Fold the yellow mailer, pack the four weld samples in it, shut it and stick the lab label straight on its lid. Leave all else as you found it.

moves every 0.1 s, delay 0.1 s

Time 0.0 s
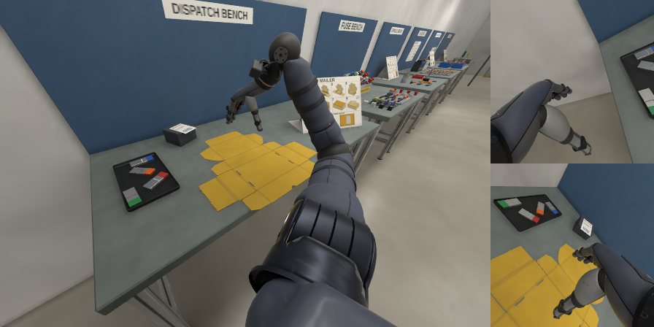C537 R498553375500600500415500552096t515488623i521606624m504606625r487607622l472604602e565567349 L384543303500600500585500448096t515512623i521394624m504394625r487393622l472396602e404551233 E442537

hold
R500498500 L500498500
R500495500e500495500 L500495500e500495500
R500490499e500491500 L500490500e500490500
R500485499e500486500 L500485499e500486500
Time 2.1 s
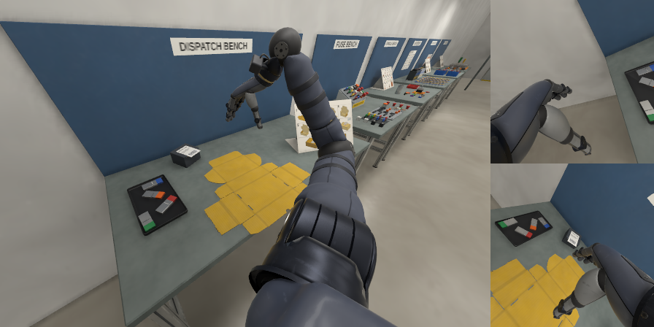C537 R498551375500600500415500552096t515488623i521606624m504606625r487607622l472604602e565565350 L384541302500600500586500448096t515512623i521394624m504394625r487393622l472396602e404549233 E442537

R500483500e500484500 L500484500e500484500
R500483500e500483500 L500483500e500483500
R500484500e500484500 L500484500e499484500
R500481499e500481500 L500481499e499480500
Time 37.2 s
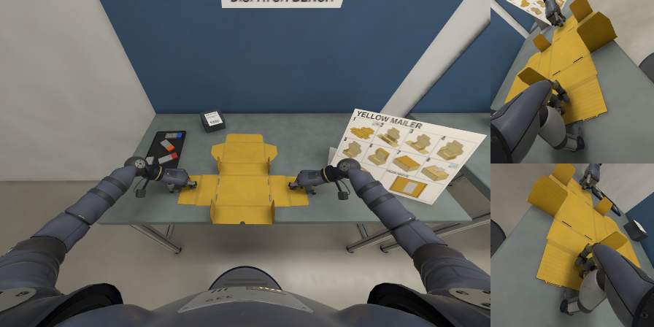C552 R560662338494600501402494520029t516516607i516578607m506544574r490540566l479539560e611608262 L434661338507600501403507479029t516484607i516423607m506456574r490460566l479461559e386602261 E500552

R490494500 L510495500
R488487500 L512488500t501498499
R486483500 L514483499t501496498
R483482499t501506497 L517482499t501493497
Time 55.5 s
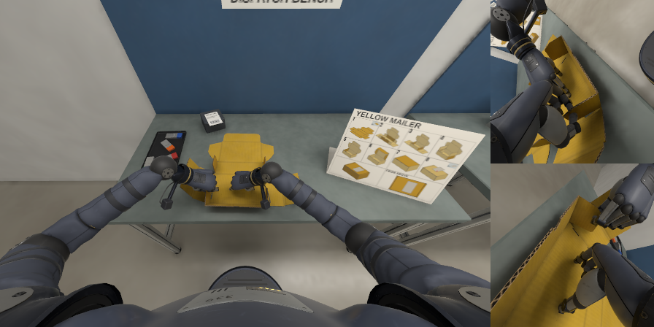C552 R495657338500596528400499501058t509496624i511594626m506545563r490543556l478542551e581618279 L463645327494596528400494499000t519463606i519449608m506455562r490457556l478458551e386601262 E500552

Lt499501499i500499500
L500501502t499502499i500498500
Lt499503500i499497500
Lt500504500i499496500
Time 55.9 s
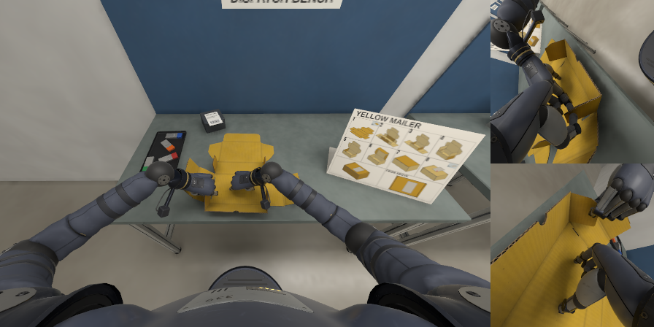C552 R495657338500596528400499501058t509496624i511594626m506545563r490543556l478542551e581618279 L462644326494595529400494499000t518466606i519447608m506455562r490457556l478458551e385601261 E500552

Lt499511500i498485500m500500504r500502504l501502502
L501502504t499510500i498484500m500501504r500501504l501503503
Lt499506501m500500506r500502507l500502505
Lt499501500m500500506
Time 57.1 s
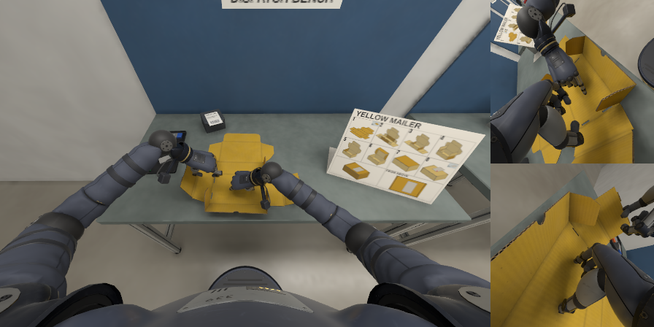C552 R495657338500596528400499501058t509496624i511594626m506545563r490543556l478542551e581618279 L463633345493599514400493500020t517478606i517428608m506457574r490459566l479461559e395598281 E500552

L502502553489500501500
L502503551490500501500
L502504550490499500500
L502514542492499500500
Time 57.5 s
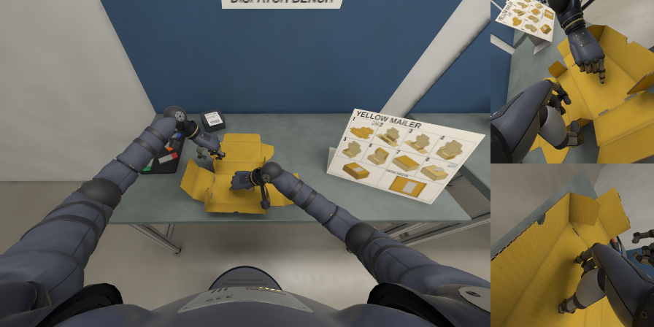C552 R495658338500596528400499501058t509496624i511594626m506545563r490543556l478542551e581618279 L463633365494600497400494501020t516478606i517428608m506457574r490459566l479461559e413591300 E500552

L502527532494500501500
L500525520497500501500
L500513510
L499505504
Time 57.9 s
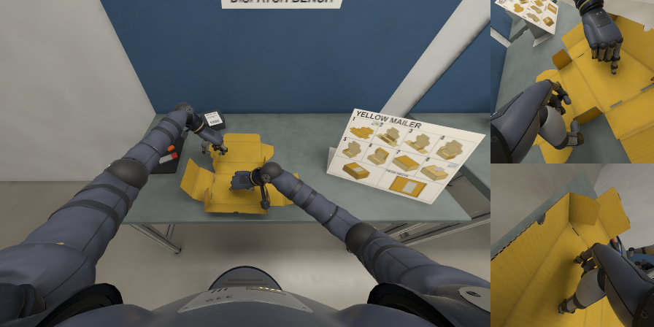C552 R495657338500596528400499501058t509496624i511594626m506545563r490543556l478542551e581618279 L464640373493599491400494502020t516478606i517428608m506457574r490459566l479461559e425586307 E500552

hold
hold
hold
hold
L500504503499500500500
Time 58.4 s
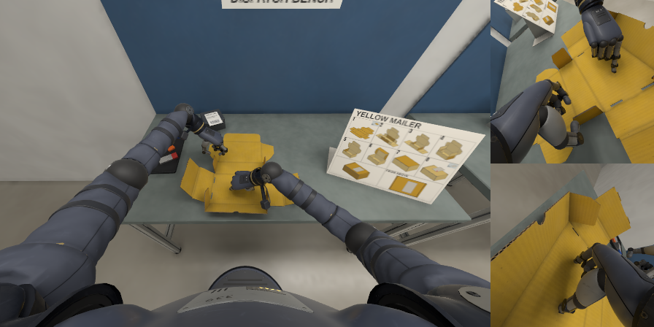C552 R495657338500596528400499501058t509496624i511594626m506545563r490543556l478542551e581618279 L464640373493599492400493501020t516478606i517428608m506457574r490459566l479461559e424587307 E500552

hold
hold
hold
L499513504
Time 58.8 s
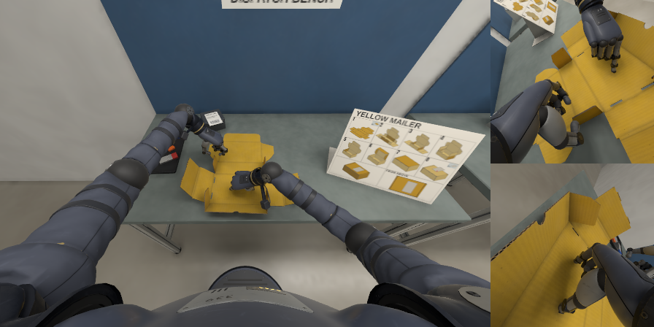C552 R495657338500596528400499501058t509496624i511594626m506545563r490543556l478542551e581618279 L464641373493599491400493502020t516478606i517428608m506457574r490459566l479461559e425587307 E500552

L498524505
L499524505500501500500
L500516504
L500509504
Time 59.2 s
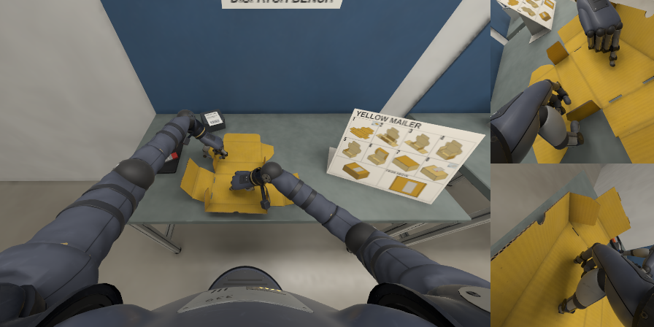C552 R495657338500596528400499502058t509496624i511594626m506545563r490543556l478542551e581618279 L463649374493599492400493502020t516478606i517428608m506457574r490459566l479461559e429587307 E500552

L500505503
hold
Lt501496500i500504500
Lt501495500i500505500
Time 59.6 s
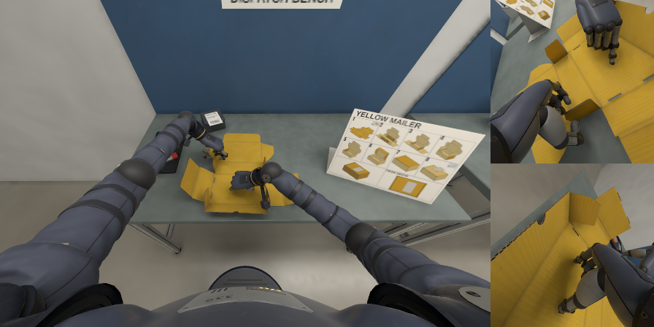C552 R495657338500596528400499501058t509496624i511594626m506545563r490543556l478542551e581618279 L463649374493599492400493502019t517477606i517429608m506457574r490459566l479461559e429588307 E500552

Li501505500
Li500505500
Lt500499500i501505500
Lt500498500i500505500
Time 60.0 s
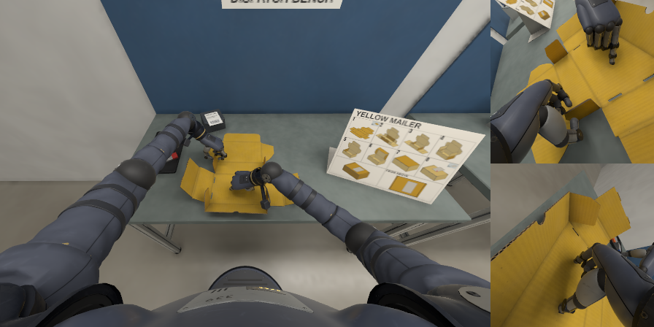C552 R495657338500596528400499501058t509496624i511594626m506545563r490543556l478542551e581618279 L463649374493599492400493502011t517473606i518436608m506457574r490459566l479461559e429588307 E500552

Lt500497500i501505500
Lt500496500i500505500
Lt500496500i501505500
Lt500496500i500505500
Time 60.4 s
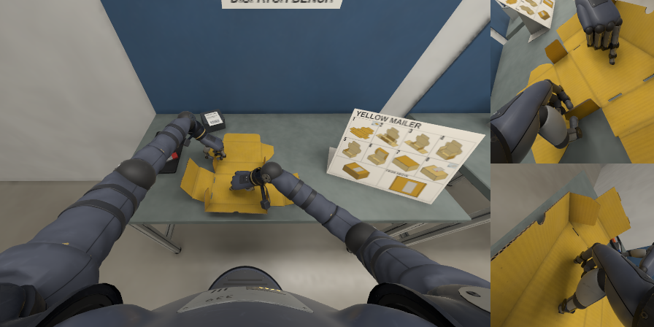C552 R495657338500596528400499501058t509496624i511594626m506545563r490543556l478542551e581618279 L463649374493599492400493502004t517469607i518442608m506457574r490459566l479461559e429588307 E500552

Lt500497500i501505500
Lt500497500i500505500
Lt500497500
Lt500496500i500503500
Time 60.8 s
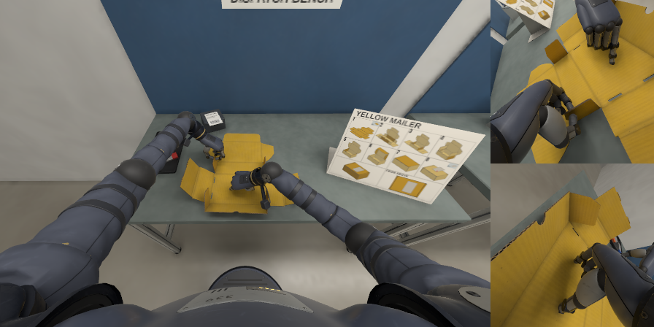C552 R495657338500596528400499501058t509496624i511594626m506545563r490543556l478542551e581618279 L463649374493599492400493502000t517465607i519448608m507457574r490459566l479461559e429588307 E500552

L500502502t500501499i500501499
L500498497503500500500t501494496i502507495m500500499r500500499l500499499
L499494490507500500500t502487492i503513491m500500497r500500497l501499498
L498492483510500500500t503482489i503516488l501500497
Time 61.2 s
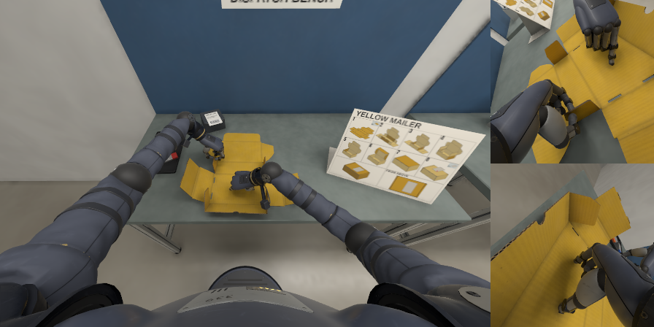C552 R495657338500596528400499501058t509496624i511594626m506545563r490543556l478542551e581618279 L463648371493600498400493502000t517464606i521449607m507456573r490459564l479461558e421592303 E500552

L498493478511500499500m500500497r500500497l501500497
L498496475512500499500t503482489i504518487m500500497r500500497
L497501473512500500500m500500497l500500498e463513466
L497506472512500500500m500500497r500500497l500500498
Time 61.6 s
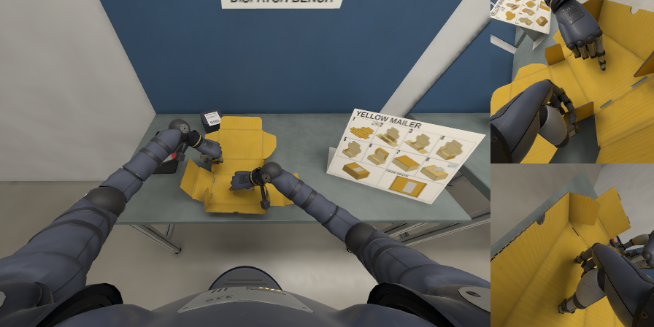C552 R495657338500596528400499501058t509496624i512594626m506545563r490543556l478542551e581618279 L463644362493598518400493501000t518463606i519449608m507456569r491460561l479461555e405599289 E500552

L497511473512500500500i504518486m500500497l500500498
L497515475512499500500m500500497r499499497l500499498
L498520477512500500500
L498520482509500500500t502482488m500499497l500499498
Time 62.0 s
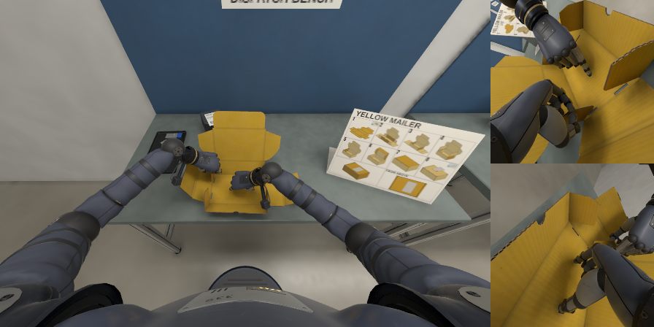C552 R495658338500596528400499501058t509496624i512594626m506545563r490543556l478542551e581618279 L463648351494593537400494499000t518463606i519449608m507456565r490459558l479460552e395604274 E500552

L498516491504500500500r500499498
L499511499
hold
hold
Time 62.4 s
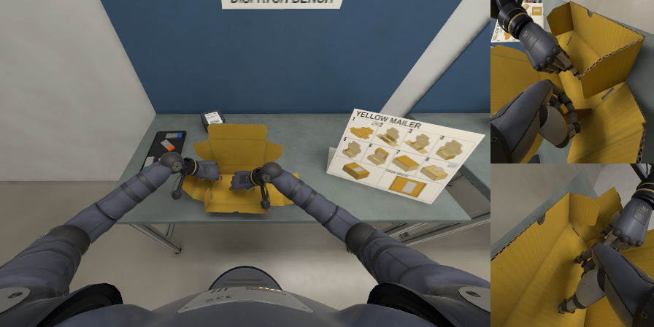C552 R495658338500596528400499501058t509496624i512594626m506545563r490543556l478542551e581618279 L463651348494591541400494499000t518463606i519449608m507455563r490458556l478459551e393605270 E500552

R504498502
R504477502
R500458504 L498506503
R500451502499501501500t501490498i500511497m500499512r500497510l501497508e499490513
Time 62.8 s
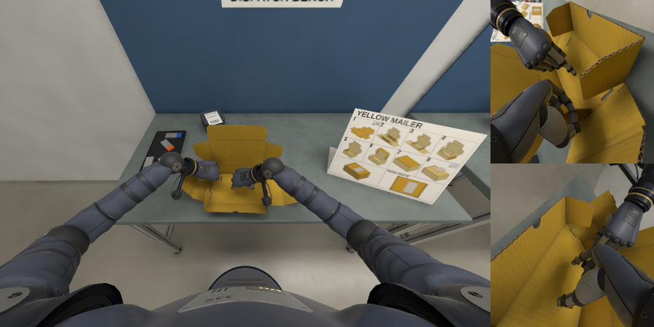C552 R496648337501597526400500501046t514505626i515588628m506545563r490543556l478542551e582615281 L463651347494591541400494499000t519463606i519449608m507455563r490458556l478459551e393605269 E500552

R507453500498501503500t501494499i500510498m500499511
R517458500496500506500t501493499i501510498
R531471499494500510500t501503500i501502499m500500502r500500502
R542483497492499513500t500514501i500490502m500500498r500500498l500501498
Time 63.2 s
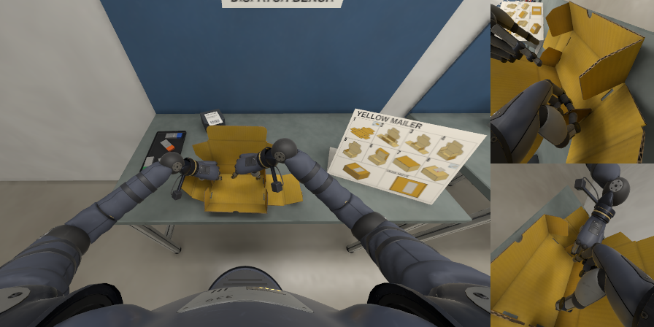C552 R503630337492597521400491502057t515498625i515596627m506544574r490540566l479539559e589612283 L463651348494591541400494499000t519463606i519449608m507455563r490458556l478459551e394605269 E500552

R546490496491499515500t500499499i500501499m500500501r500500501l500500501
R545492497490500515500t500497499m500500501r500500501l500500501
R545493496490499515500
R541493496491499514500
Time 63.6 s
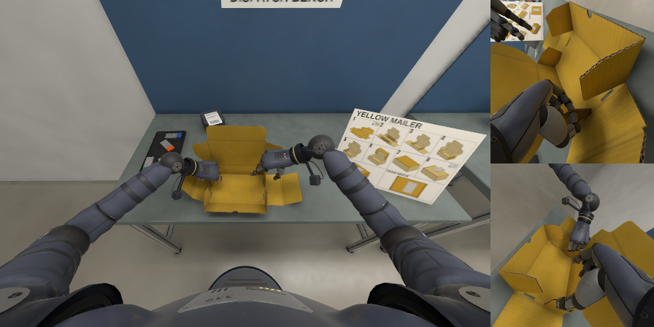C552 R522625335470595507405469504053t515500625i515593627m506544574r490540566l479539560e603610272 L463651348494591541400494499000t519463606i519449608m507455563r490458556l478459551e393605269 E500552

R525496498495500508500
R508500500i500506498
R500501500499500500500t500511501i500498500m500500499r500500499l500500499
Rt499500500i500506498m500500501r499500500l501500500
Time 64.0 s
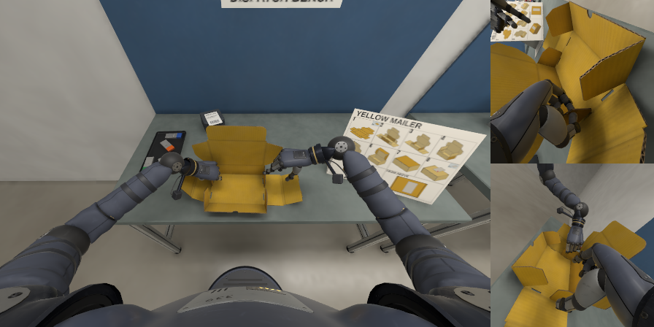C552 R529624334463593503407463505051t515502625i515592627m506544574r490540566l479539559e606609269 L463651348494591541400494499000t519463606i519449608m507455563r490458556l478459551e393605269 E500552

Rt500497500i500505498m500500501r500500501
Rt500494499r500500501l500500501
hold
Rm500500499
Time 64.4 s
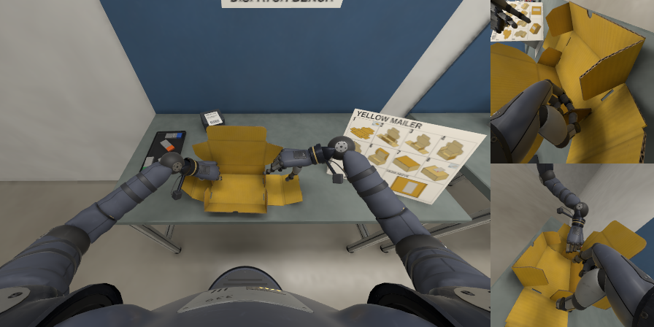C552 R529624334463593502407463506054t515499624i515593627m506544575r490540567l478539560e606609269 L463651348494591541400494499000t519463606i519449608m507455563r490458556l478459551e393605269 E500552

Rt502501500i500506498m500500499
Rt523512501i501517494m499500511r500499503
Rt549540492i505534485m498521541r499504527l501499509
Rt554566474i509543475m497571548r495541552l494516537
Rt527579457i509533477m499602517r493594534l484557540
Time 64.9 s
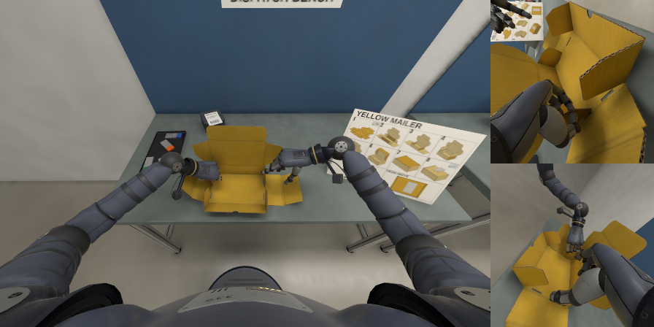C552 R529624334463593502407463506046t554523622i518615620m505552605r490540585l479538566e606609269 L463651348494591541400494499000t519463606i519449608m507455563r490458556l478459551e393605269 E500552

Rt492567458i506518485m500582489r494597501l480577517
Rt480540474i503508492m501538481r498556482l487561492
Rt486517489m501510491r500515489l495527486
Rt493506496i501502498m500506493r499507493l501508493
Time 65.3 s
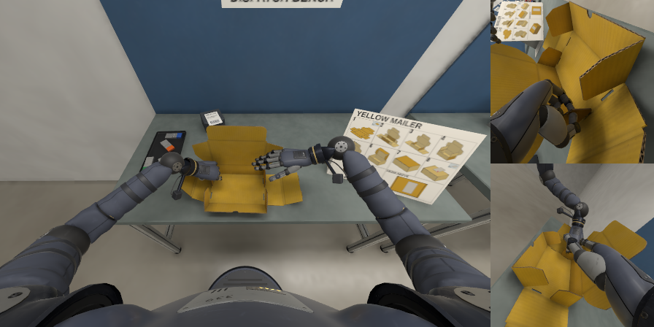C552 R529624334463593502407463505028t561601576i526639603m504648608r483638604l460615593e606609269 L463651348494591541400494499000t519463606i519449608m507455563r490458556l478459551e393605269 E500552

R497505500497500501500t496502499r499506494l500507493
R492515500491500502500i500500499
R489523500486499503500t499500500i500500499
R488526500485499504500i500502497
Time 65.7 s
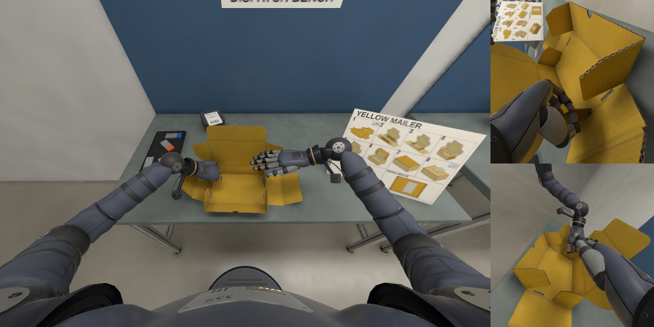C552 R527628334461592494408462509027t555604574i526639602m504653602r482645598l460623585e602611271 L463651348494591541400494499000t519463606i519449608m507455563r490458556l478459551e393605269 E500552

R488527499485500504500i500504495
R488526499484500504500
R488526500484500504500
R487526500485500504500
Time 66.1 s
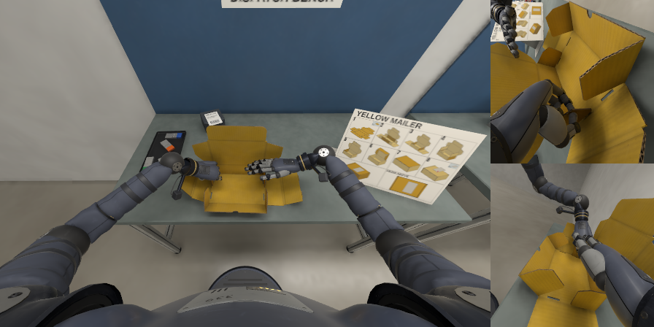C552 R521640332456585472410459518029t555604574i526643597m504653602r482645597l460623585e594615274 L463651348494591541400494499000t519463606i519449608m507455563r490458556l478459551e393605269 E500552

R489522499488500503500
R494512499493500502500
hold
hold
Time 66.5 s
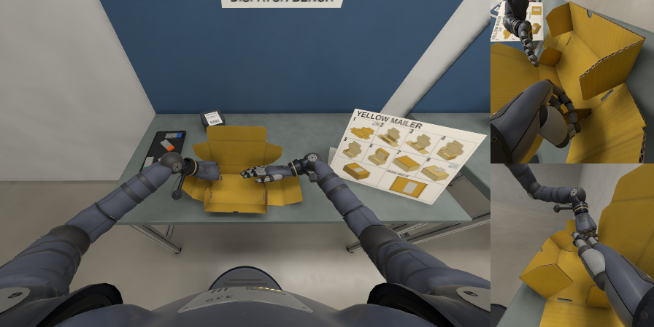C552 R517647331452578459412459524029t555604574i526643597m504653602r482645597l460623585e589616275 L463651348494591541400494499000t519463606i519449608m507455563r490458556l478459551e394605269 E500552

hold
hold
hold
R499501501
hold
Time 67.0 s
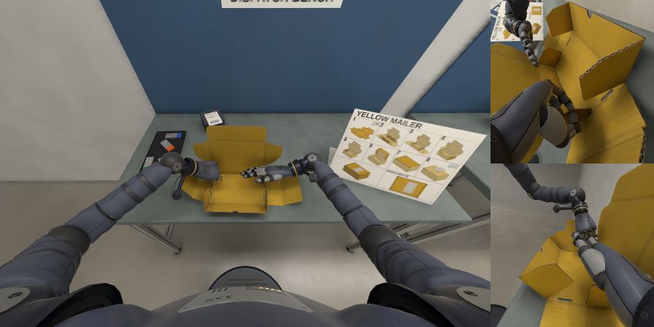C552 R517647332452578460412459524029t555604574i526643597m504653602r482645597l460623585e589616275 L463651348494591541400494499000t519463606i519449608m507455563r490458556l478459551e393605269 E500552

Lt500482488r500499500l500499500
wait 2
R500509501
R501517501
R499518501
